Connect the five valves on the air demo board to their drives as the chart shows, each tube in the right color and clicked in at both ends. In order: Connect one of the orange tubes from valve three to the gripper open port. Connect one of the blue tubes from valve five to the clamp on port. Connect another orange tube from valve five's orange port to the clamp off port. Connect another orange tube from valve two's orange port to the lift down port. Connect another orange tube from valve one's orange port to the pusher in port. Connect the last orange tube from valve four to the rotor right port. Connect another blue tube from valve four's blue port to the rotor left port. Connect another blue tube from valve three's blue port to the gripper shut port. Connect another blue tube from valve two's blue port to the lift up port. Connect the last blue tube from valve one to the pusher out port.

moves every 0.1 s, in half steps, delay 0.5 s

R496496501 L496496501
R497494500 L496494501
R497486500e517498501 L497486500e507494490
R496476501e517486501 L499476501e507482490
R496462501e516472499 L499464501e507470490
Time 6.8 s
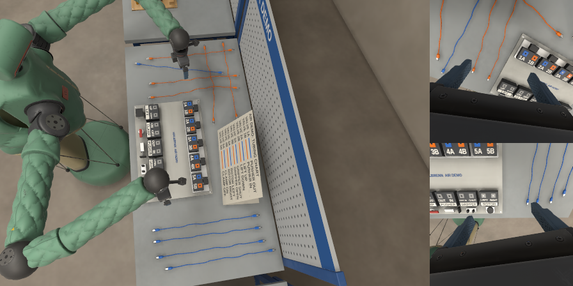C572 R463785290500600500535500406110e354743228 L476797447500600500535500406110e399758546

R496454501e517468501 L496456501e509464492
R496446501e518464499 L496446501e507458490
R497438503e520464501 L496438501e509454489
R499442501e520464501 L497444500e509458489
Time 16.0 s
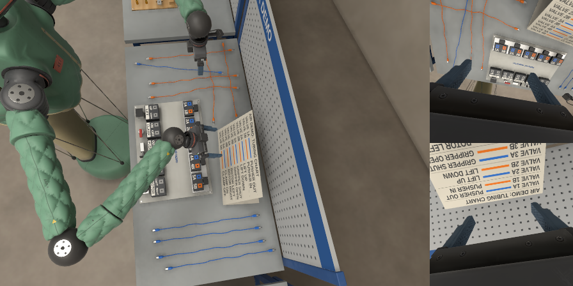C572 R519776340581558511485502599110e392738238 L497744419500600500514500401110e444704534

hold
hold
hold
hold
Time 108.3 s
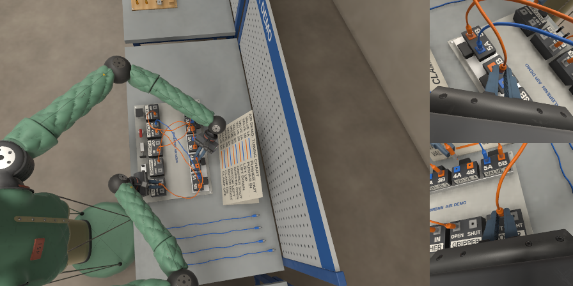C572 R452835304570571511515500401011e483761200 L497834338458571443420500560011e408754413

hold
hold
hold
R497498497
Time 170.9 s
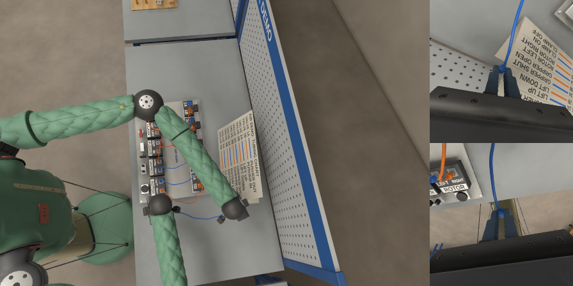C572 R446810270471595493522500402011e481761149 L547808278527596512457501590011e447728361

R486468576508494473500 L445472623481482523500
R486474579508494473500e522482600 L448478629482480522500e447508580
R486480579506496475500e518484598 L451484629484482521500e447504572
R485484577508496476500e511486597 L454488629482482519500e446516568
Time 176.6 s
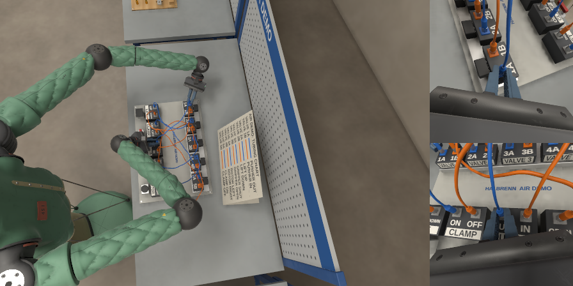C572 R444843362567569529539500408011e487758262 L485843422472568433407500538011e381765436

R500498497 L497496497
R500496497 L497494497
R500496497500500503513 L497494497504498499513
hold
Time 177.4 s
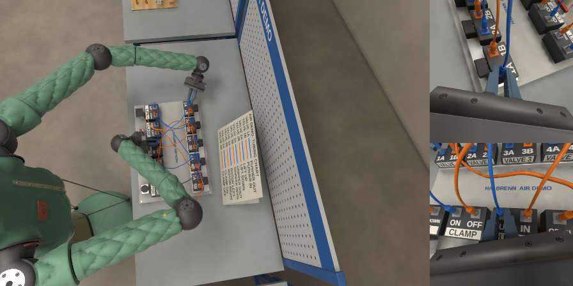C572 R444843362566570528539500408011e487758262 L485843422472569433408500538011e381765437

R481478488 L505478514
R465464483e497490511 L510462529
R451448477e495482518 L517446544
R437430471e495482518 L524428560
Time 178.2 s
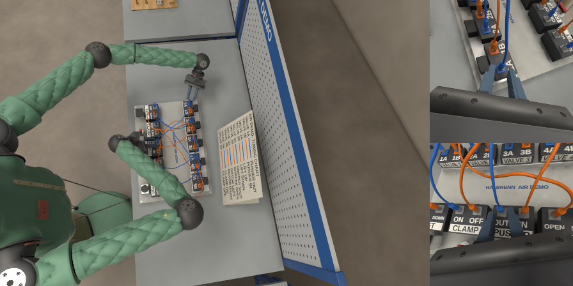C572 R440839361566570528539500408024e487757262 L486840426473570434407499537024e381763437

R475392491480500546500e520484460 L515390508549500482500
R482408492479500547500e517494462 L508408509549500482500
R486420494477500549540e514504465 L504420513549500479540
R490438493480500546540e508514471 L497440520546500482540
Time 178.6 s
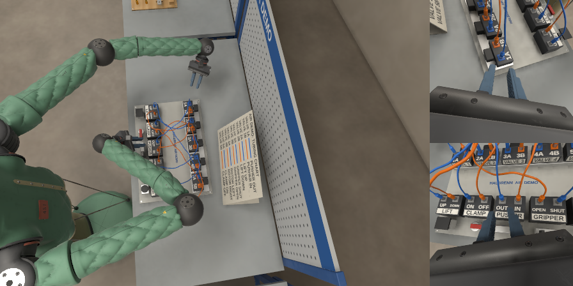C572 R428824356562574527540500408024e487752264 L492824438474573437407499537024e386755437

R488450490482500542540e506520475 L496450523542500483540
R479456484485500536540e502518484 L498454530534500487528
R468456481488502528528e499516496 L505454537529500490500
R462462480492500518500e499508501 L509460538519500493500
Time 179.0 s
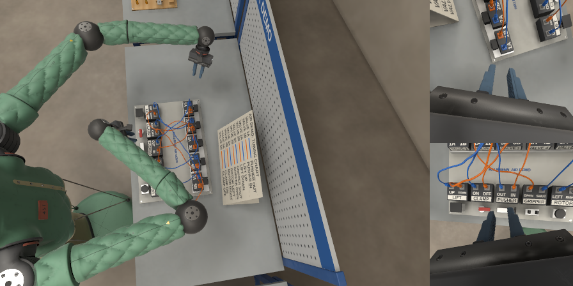C572 R422802354536592515539500408024e491747258 L496802440485592465407499537024e377737444

R462470480495500510500e500478508 L510468534510500496500
R469478485e503460509 L509476527
R479486489e504462504 L507484516
R489492494e503482500 L503490506
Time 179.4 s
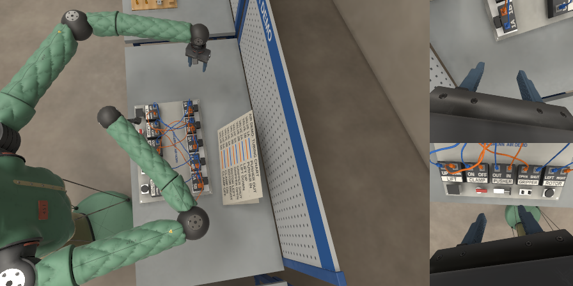C572 R420791353507600503539500408064e492749253 L496791446497600493407500537066e369728448

hold
hold
hold
hold
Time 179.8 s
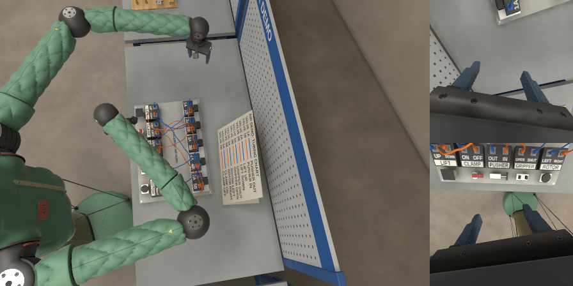C572 R413785349499600499539500408080e492745254 L498785453500600502407500537080e370725447

hold
hold
hold
hold
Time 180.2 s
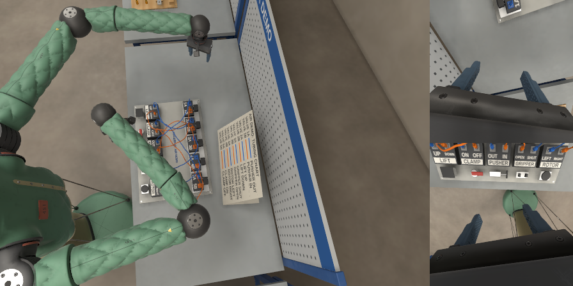C572 R411784349498600499539500408080e493742254 L498784455500600502407500537080e370724447

R499496496
hold
hold
hold
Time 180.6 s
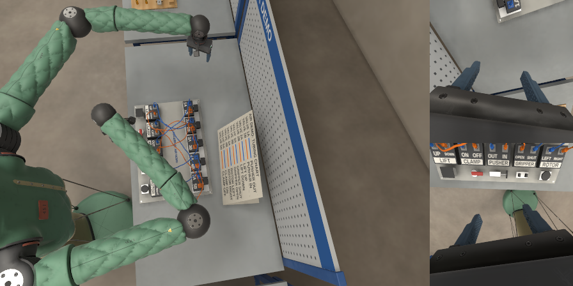C572 R411784349498600499539500408080e493742254 L498784455500600502407500537080e370724447

hold
hold
hold
hold
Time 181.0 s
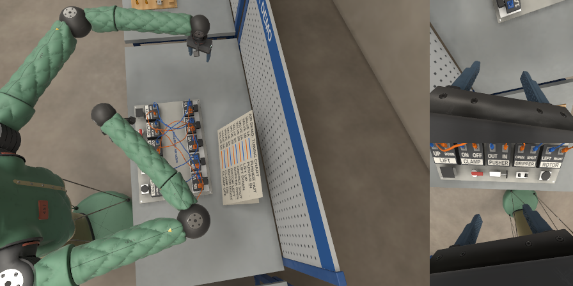C572 R411784349498600499539500408080e493742254 L498784455500600502407500537080e370724447

done
